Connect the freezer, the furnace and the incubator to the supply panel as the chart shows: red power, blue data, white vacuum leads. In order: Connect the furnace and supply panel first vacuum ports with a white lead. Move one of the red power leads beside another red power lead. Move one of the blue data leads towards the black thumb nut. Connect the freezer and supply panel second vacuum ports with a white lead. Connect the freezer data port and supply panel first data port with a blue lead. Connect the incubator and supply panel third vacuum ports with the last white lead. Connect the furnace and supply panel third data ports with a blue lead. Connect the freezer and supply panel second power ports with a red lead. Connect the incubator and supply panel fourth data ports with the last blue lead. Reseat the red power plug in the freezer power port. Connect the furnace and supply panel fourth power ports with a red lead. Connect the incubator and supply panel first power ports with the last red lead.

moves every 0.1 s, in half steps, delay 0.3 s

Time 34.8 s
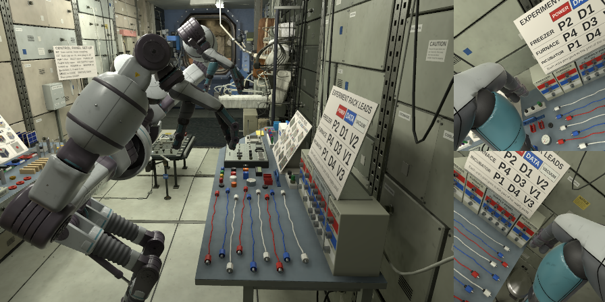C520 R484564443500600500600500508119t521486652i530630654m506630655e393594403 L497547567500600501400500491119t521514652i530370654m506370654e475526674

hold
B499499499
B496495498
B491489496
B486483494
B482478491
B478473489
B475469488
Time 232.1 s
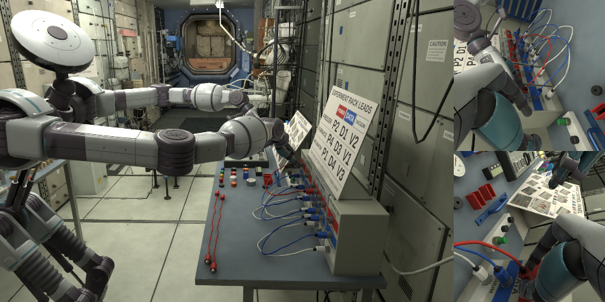C520 R575625567564576496506500600008t522538653i524577655m509556578e461577464 L550613606564577506491499600019t521469653i523415655m509446593e413566672

Rm500500504
Rm500500503
Rm500500503
hold
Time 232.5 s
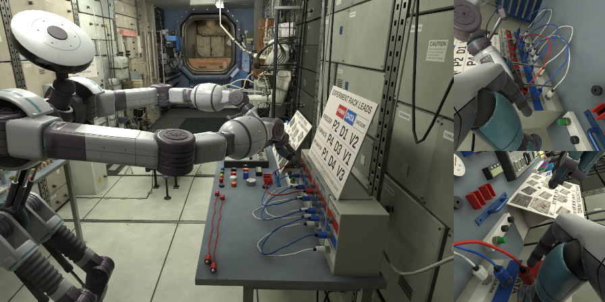C520 R575625567564576496506500600019t521530653i522586655m509555587e461577464 L550613606564577506491499600019t521469653i523415655m509446593e413566672

Rm500500503
R496496499e503490497
R482480502e503480482 L495498497
R465460496m500500501e502470461 L487494492
R445454473501502502500 L471488482500498500500
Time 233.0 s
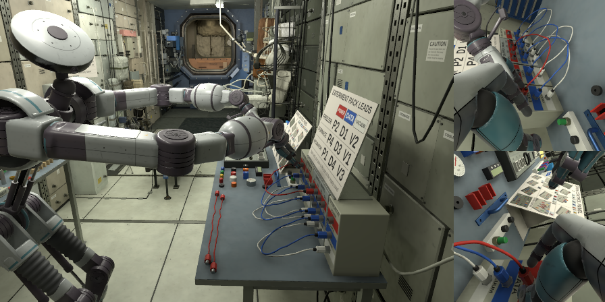C520 R575625567564576496506500600019t521531653i522586655m509555591e461577464 L550613606564577506491499600019t521469653i523415655m509446593e413566672

R432460444501506502500 L458480474500494500500
R428476420501510502500 L449478466500494500500
R431488409500512500500 L448476462500494500500
R435500403499514503500e475492388 L449482464500492500500
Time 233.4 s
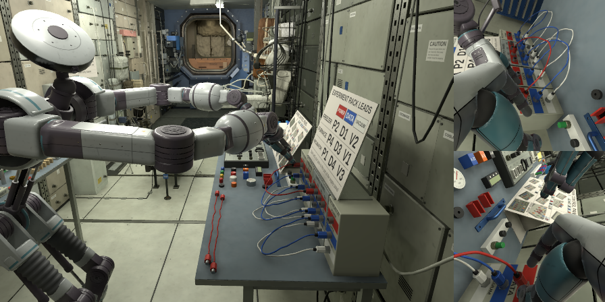C520 R567618564564577495507500600019t521531653i522586655m509555592e462572456 L547612604564577507490500599019t521469653i523415655m509446593e411565673

R435506403499516503500e470496392 L449488466500490500500
R436508405499520503500e466502400 L450500463501486502500
R435514403499522503500e462512407 L452506463501482502500
R438516404499526503500e460514414 L456514460500480500500
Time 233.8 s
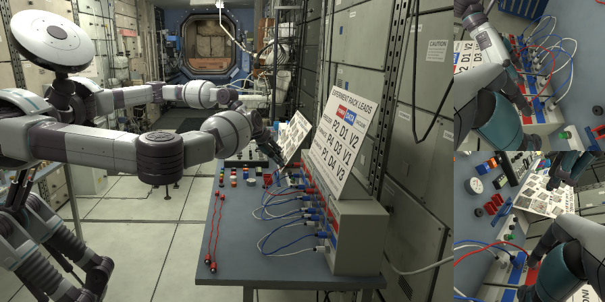C520 R554616546564576490516500599019t521531653i522586655m509555592e458570432 L536607597564576511484499599019t521469653i523415655m509446593e406563676

R438520404499528503500e460516422 L456522462500478500500
R439522406498530501500e460518429 L458530461498474501500
R439522406498532501500e457520432 L461532462498472501500
R439524406498534501500e457520436 L462536460500470500500
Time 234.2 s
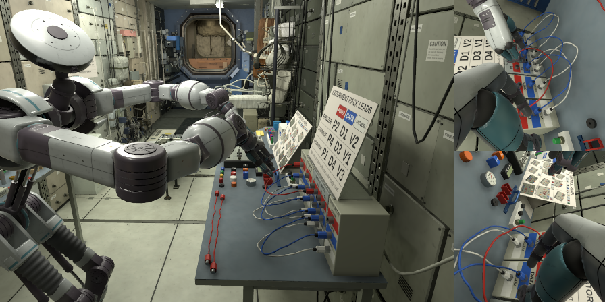C520 R541618527561576480531500595019t521531653i522586655m509555592e450572413 L527609590562576519472499596019t521469653i523415655m509446593e403562678

R440524406500534500500e455518439 L462538460500470500500
R441528408499536503500 L464544459500468500500
R441528408499536503500 L464544461500466500500
R439528408498538501500 L466546460500464500500
